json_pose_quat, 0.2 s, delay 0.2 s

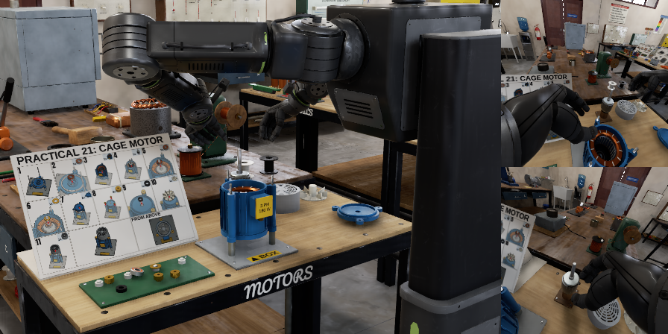R 605 -75 1012, 0 44 -90, 100 1 0, 28, tips 13 19 104, 18 59 106, 3 60 105, -10 60 102, -24 61 92. L 485 156 1067, 7 -71 -70, -100 -10 0, 28, tips 13 -19 104, 17 -60 105, 4 -60 106, -11 -60 102, -23 -62 92. Base. Camera -808 934 1412, 80 -54 -27, -56 -83 -1
{"right": {"position": [0.605, -0.075, 1.012], "rotation": [0.159, -0.685, -0.693, -0.158], "gripper": 0.028, "thumb": [0.013, 0.019, 0.104], "index": [0.018, 0.059, 0.106], "middle": [0.003, 0.060, 0.105], "ring": [-0.010, 0.060, 0.102], "little": [-0.024, 0.061, 0.092]}, "left": {"position": [0.485, 0.156, 1.067], "rotation": [0.258, 0.684, -0.620, 0.285], "gripper": 0.028, "thumb": [0.013, -0.019, 0.104], "index": [0.017, -0.060, 0.105], "middle": [0.004, -0.060, 0.106], "ring": [-0.011, -0.060, 0.102], "little": [-0.023, -0.062, 0.092]}, "base": [0.000, 0.000, 0.000]}

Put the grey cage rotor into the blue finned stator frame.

{"right": {"position": [0.605, -0.076, 1.012], "ring": [-0.010, 0.061, 0.102]}, "left": {"rotation": [0.258, 0.683, -0.621, 0.285], "gripper": 0.066, "thumb": [0.013, 0.004, 0.104], "index": [0.019, -0.084, 0.106], "middle": [0.005, -0.079, 0.107], "ring": [-0.009, -0.036, 0.081], "little": [-0.019, -0.041, 0.082]}}
